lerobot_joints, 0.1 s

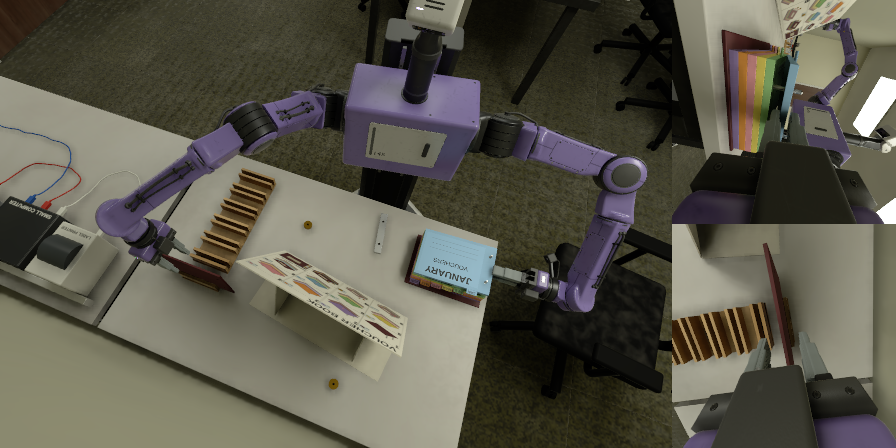R joints 128 15 -45 61 70 -99 -101, 533 -525 168, 4 26 -97, 98 -17 0, 42. L joints 124 75 14 91 40 -109 -8, 370 323 78, -16 -98 -7, -1 -7 100, 14. Torso joints 631. Base. Camera 775 -68 1048, -43 -8 -90, -19 98 1
{"right_j1.pos": 127.7, "right_j2.pos": 15.0, "right_j3.pos": -44.7, "right_j4.pos": 61.2, "right_j5.pos": 69.8, "right_j6.pos": -98.9, "right_j7.pos": -101.4, "right_grip.pos": 45, "left_j1.pos": 124.0, "left_j2.pos": 75.4, "left_j3.pos": 13.7, "left_j4.pos": 91.0, "left_j5.pos": 40.0, "left_j6.pos": -108.9, "left_j7.pos": -7.6, "left_grip.pos": 15, "t1.pos": 630.5, "forward.pos": 0.0, "left.pos": 0.0, "turn_left.pos": 0.0}

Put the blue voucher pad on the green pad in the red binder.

{"right_j1.pos": 127.0, "right_j2.pos": 14.6, "right_j3.pos": -44.3, "right_j4.pos": 62.4, "right_j5.pos": 69.6, "right_j6.pos": -96.9, "right_j7.pos": -102.7, "right_grip.pos": 3, "left_j1.pos": 124.4, "left_j2.pos": 75.4, "left_j3.pos": 14.6, "left_j4.pos": 88.1, "left_j5.pos": 42.0, "left_j6.pos": -114.5, "left_j7.pos": -5.6, "left_grip.pos": 15, "t1.pos": 630.7, "forward.pos": 0.0, "left.pos": -0.1, "turn_left.pos": 0.0}
